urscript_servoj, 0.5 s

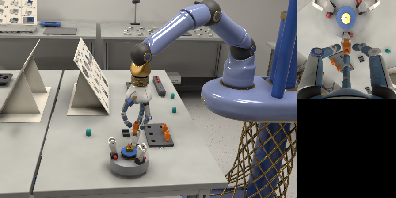R joints -38 53 -8 65 8 61 85, 560 334 961, 2 2 -100, 56 -83 -1, 30, tips 0 -25 147, 23 13 147, -15 10 144. Torso joints 591. Base. Camera 701 1435 1526, -15 -91 -39, -99 14 4
servoj([-0.6560, 0.9184, -0.1350, 1.1330, 0.1329, 1.0674, 1.4906])
rq_move(200)
set_thumb([0.000, -0.025, 0.147])
set_index([0.023, 0.013, 0.147])
set_middle([-0.015, 0.010, 0.144])
set_torso([0.591])
set_base([0.000, 0.000, 0.0000])

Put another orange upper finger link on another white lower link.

servoj([-0.6575, 0.8855, -0.1387, 1.1098, 0.1293, 1.1234, 1.4945])
rq_move(183)
set_thumb([0.000, -0.028, 0.147])
set_index([0.025, 0.015, 0.147])
set_middle([-0.023, 0.014, 0.147])
